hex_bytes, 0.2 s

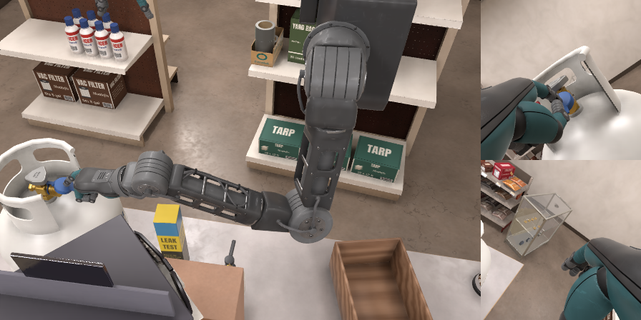R -275 471 934, 0 100 0, -98 0 18, 96, tips 15 -12 123, 21 106 124, 4 106 125, -13 107 122. L -353 759 610, -41 91 8, 89 42 -17, 0, tips 33 -78 95, 29 -110 121, 6 -40 64, -10 -38 59. Base. Camera 1152, -1 72 69, 100 1 0

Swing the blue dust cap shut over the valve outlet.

8008008008008008000008008008008008008008008008008008008007FA82F858800800800FFF800800800800800800800800800800800800800800800
